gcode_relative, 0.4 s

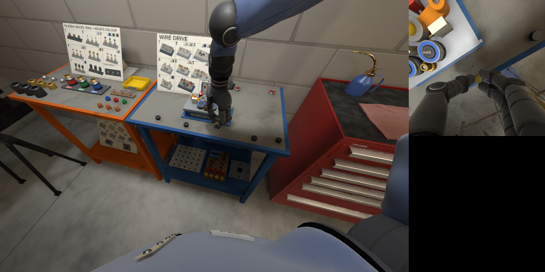R 587 -93 76, 0 0 -100, -82 -58 0, 5, tips 0 -15 176, 15 13 178, -15 13 177. Base. Camera 132 -10 535, 63 -4 -77, -7 -100 0

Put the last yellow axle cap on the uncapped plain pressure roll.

G91 G1 X67.3 Y20.2 Z39.9 A0.2 B0.1 C4.1 S0.0
